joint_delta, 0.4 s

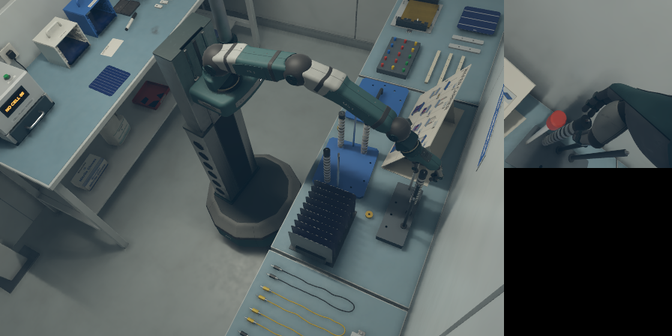R joints -4 69 47 26 0, 837 72 250, 0 0 -100, 100 7 0, 39, tips 15 20 124, 24 74 125, 6 74 125. Torso joints 814. Base. Camera 945 -739 1564, -41 34 -85, 80 57 -16

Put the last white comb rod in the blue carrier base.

R501502500498500490t500506500i500495500m500496500 B500500500
